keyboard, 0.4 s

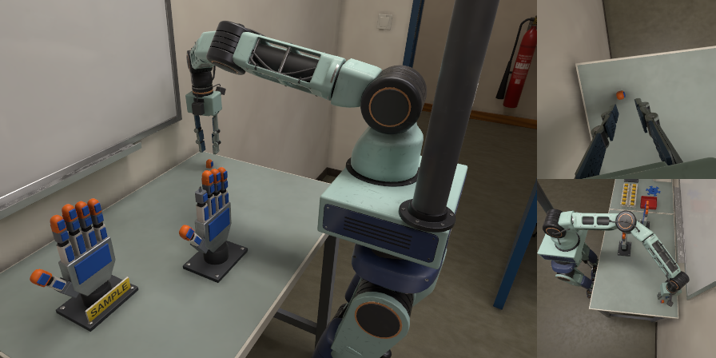R -192 557 1234, 3 100 4, 94 -2 -34, 38. Base. Camera 644, 0 48 88, 100 -1 0

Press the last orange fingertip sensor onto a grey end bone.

> a3 f24 w16
